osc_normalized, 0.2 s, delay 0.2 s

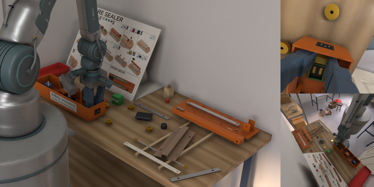R 413 190 34, 0 5 -100, -99 -15 0, 20. Base. Camera -418 -1043 895, 58 67 -47, 77 -64 4

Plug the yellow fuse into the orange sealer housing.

[-0.003, -0.001, -0.024, 0.000, 0.000, 0.000, 1.00, 0.000, 0.000, 0.000]
